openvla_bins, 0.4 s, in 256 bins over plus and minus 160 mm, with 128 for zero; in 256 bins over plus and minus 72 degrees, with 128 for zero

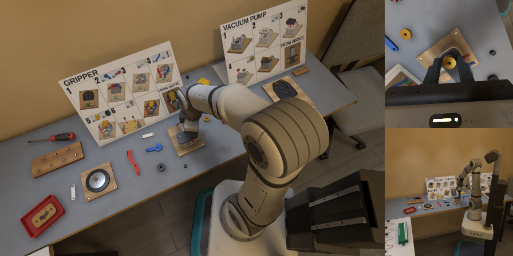R 4 7 857, 3 47 88, -10 88 -46, 32. Base. Camera 1651, -3 -47 -88

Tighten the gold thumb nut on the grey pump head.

128 128 127 125 88 53 74 128 128 128
